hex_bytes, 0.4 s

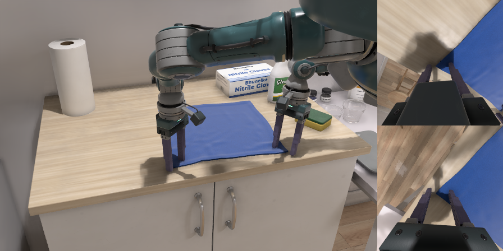R 259 561 839, -9 99 -9, -74 0 68, 44. L -39 562 777, 3 100 -2, 56 0 83, 44. Camera 578, 0 50 86, 100 1 0

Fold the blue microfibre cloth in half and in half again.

7FA86181F807802801F327F585F81B7F77FC802F8B
